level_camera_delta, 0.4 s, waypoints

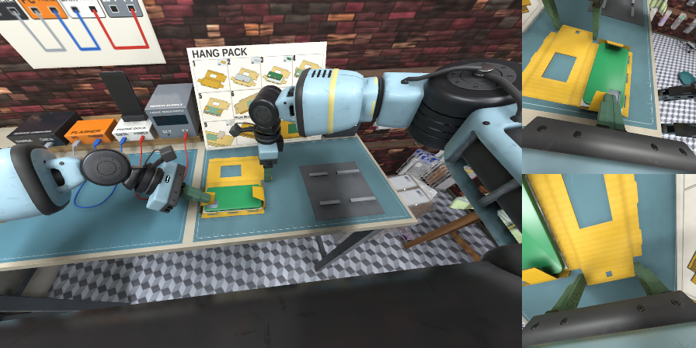R 15 423 361, 0 100 0, -8 0 100, 85. L -149 404 236, 71 70 7, 9 0 -100, 0. Base. Head -6 52. Camera 435, 0 79 62, 100 0 0

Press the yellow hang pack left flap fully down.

R500490498520500501495 L500504499500500501500 B500500500
